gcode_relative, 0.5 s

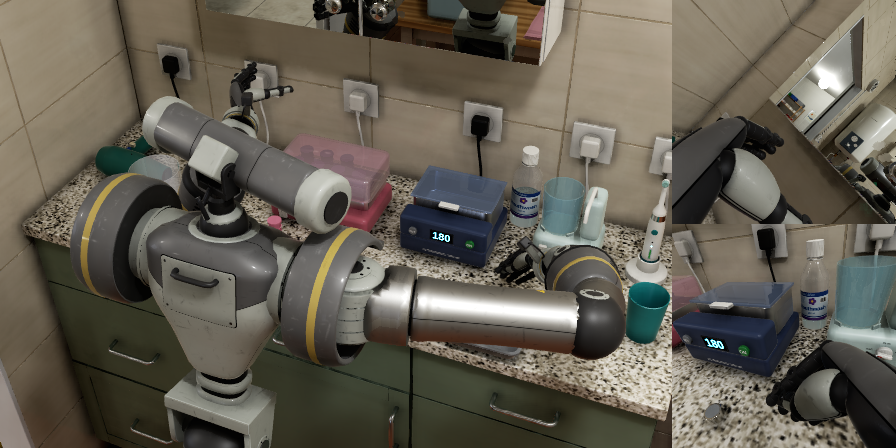R 570 -304 72, -10 70 -70, 100 6 -8, 0, tips 12 46 101, 19 40 105, 3 42 105, -10 42 102, -23 44 92. L 574 166 394, 94 -35 2, -34 -93 -10, 81, tips 13 10 103, 18 -89 104, 3 -89 105, -11 -90 102, -24 -88 86. Camera -728 -602 1229, 70 35 -62, 41 -91 -4

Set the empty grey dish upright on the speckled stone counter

T1 G91 G1 X-30.7 Y-1.3 Z-2.9 A0.0 B0.0 C0.0 S2.7
T1 M100 (thumb) -2.0 -28.6 8.8
T1 M100 (index) 2.0 20.3 4.6
T1 M100 (middle) -1.1 16.1 2.6
T1 M100 (ring) 0.0 11.2 0.0
T1 M100 (little) -1.1 10.3 0.5
